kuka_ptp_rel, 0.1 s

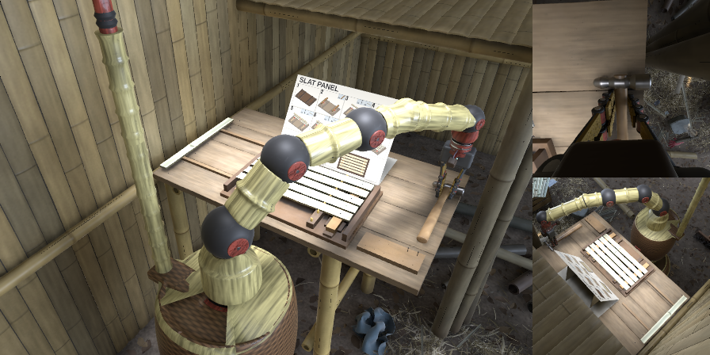R joints 29 44 32 31 0 74 -29, 724 -382 802, -1 1 -100, 0 -100 -1, 24. Torso joints 62. Base. Camera -522 -485 1713, 66 44 -61, 54 -84 -2

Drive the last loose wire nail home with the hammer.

PTP_REL {A1 0.07, A2 -0.61, A3 -0.36, A4 0.25, A5 0.00, A6 0.70, A7 -0.06}
GRIP(0.3)
